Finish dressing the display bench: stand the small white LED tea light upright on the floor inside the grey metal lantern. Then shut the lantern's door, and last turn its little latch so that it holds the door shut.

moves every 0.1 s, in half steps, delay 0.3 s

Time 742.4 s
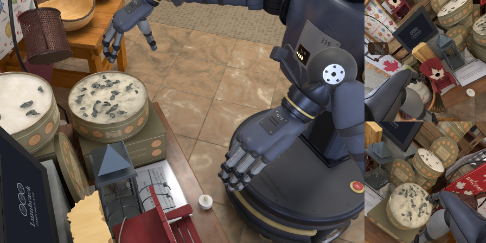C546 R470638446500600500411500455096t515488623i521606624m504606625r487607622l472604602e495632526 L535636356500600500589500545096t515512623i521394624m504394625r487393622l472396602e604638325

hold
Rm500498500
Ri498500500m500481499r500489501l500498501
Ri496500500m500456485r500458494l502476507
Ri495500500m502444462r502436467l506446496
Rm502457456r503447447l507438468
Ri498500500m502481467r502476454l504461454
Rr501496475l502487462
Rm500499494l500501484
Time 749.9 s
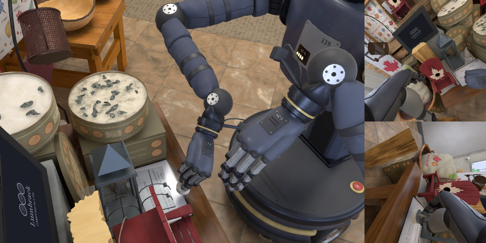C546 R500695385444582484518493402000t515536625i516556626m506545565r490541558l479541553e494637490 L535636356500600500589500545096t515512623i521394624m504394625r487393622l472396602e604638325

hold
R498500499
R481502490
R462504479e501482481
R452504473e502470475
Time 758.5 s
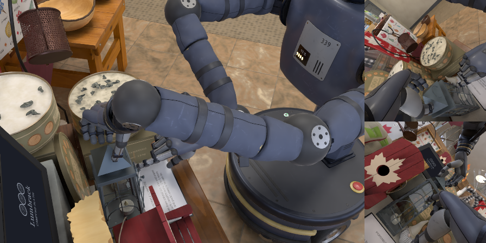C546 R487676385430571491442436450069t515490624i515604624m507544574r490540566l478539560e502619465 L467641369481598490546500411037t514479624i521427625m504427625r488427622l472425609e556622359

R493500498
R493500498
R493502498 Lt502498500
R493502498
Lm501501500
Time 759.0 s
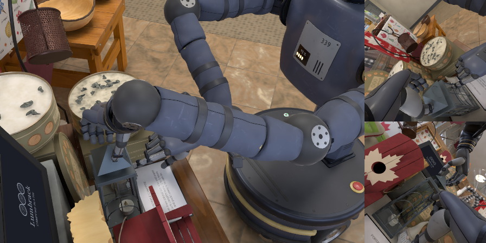C546 R484676384430571491441436451069t515490624i515604624m507544574r490540566l478539560e502619465 L467641369481598490546500411037t514479624i522427625m503428625r488427622l472425609e556622359

Li499501500
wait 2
R503506503e501494498 Li500502500
R506510509e501494498
R503508512e499496502
R498506515e498492507 Lt503497500
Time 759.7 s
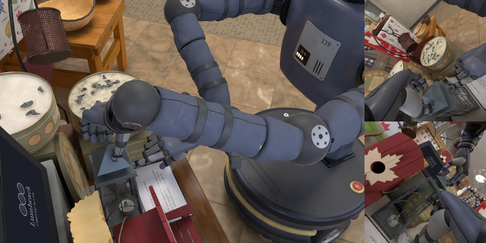C546 R484676385430571491441436451069t515490624i515604624m507544574r490540566l478539560e502618465 L466641369481598490545500411037t514479624i521428625m504428625r488427622l472425609e556621359

R494504516
R494502516
R492502517
R492506517e496490509 Lt502497501
R493508514e499488504
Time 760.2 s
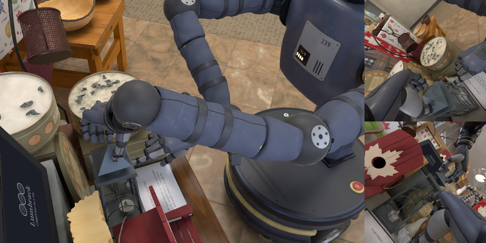C546 R483678388430571491442436450069t515490624i516604624m507544574r490540566l478539560e501617467 L467641369481598490545500411037t515479624i521428626m504427625r488427622l472425609e556622359

R495510512e500496500 Lm500501500
R496516509e501496498
R497516505i499499500
R503506503 Lt502497499
R505494505
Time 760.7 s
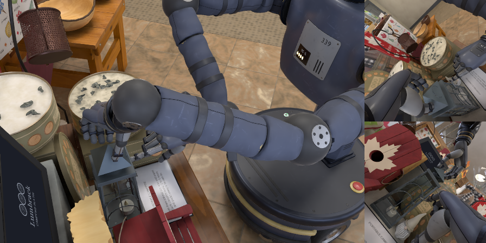C546 R482680392430571491442436451069t515490624i516605624m507544574r490540566l478539560e500615467 L467641369481598490545500411036t515479625i521428626m504428625r488427622l472425609e556621359

R507488504
R509488502
R504494501
Lt503497499
R500500500
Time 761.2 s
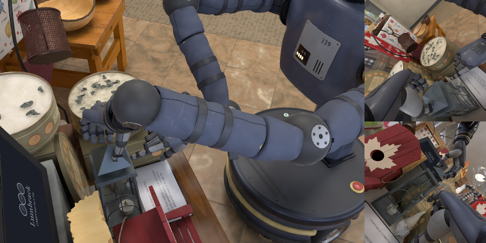C546 R484679393430571491441436451069t515490624i515603624m507544574r490540566l478539560e501613468 L467641369481598490545500411036t515479625i521428626m504428625r488427622l472425609e556621359

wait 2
Lt502496500
hold
Li499502499
R507498502t500499500i500501500 L500506498i499501499
R523494511 L500500498t502496500
R541488516 L501482498t502505501i500492500m500492500r500492500l501494500
R553482522 L505454497t501508501i500490500m500489500r500491500
R560480524t501499500i501501500 L520434491t499509500i500492500m500492500r500493500l500494500
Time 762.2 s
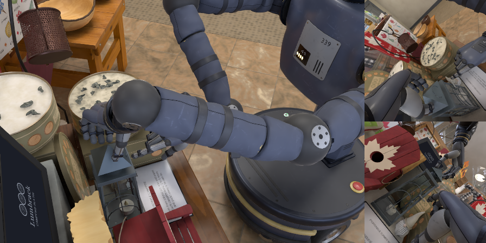C546 R485678394430571491441436451070t515489623i515604624m507544574r490540566l478539560e501613468 L467641369481598491545500411036t515479624i520428625m504427625r488427622l472425609e556621359

R560480526 L544434478t498513500i500489501m500489500r500489500l500491500
R553484522t500499500 L556446469t498506500i501497501m500498500r500496500l500494500
R541488514e515480480 L555460472t499511500i501490501m500490500r500490500l500492499
R525492510e517476479 L539476482t500509500i500492500m500492500r500492500l500493499
R512496505 L518490491t500508499r500492500
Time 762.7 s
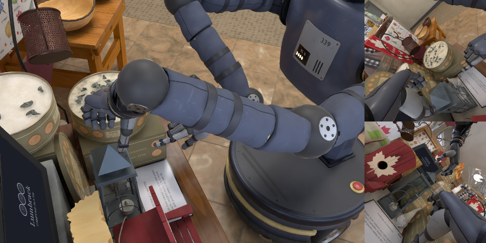C546 R500673400430571491441436450071t515488623i515605624m507544574r490540566l478539560e503610465 L473628366481598490546500411060t516490625i520415626m504415626r488415622l473415609e560616354

Li500497499
Ll500497499
Lt500501500
hold
hold
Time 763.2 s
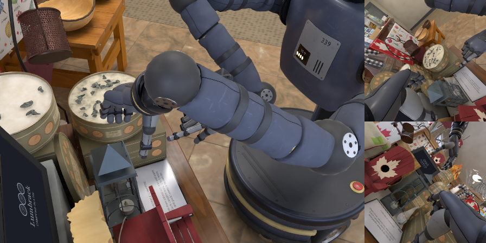C546 R505672402430571491441436450071t515488623i516605624m507544574r490540566l478539560e505607463 L480623362481598491546500411079t515500624i521406626m504406626r488406622l472407608e563616350

hold
hold
hold
hold
hold
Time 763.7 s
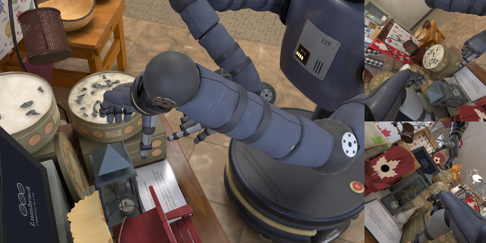C546 R505672402430571491441436450071t515488623i516605624m507544574r490540566l478539560e505607463 L480623362481598491546500411080t515501624i521406625m504406626r488405622l472404607e563616350

hold
hold
hold
hold
hold
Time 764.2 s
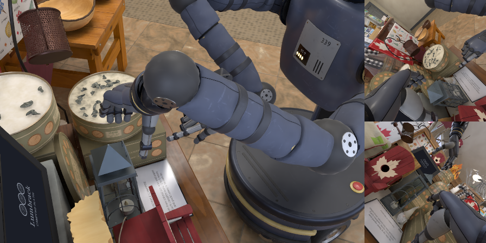C546 R505672402430571491441436450071t515488623i516605624m507544574r490540566l478539560e505607463 L480623362481598491546500411080t515501624i521406625m504406626r488405622l472404607e563616350

done
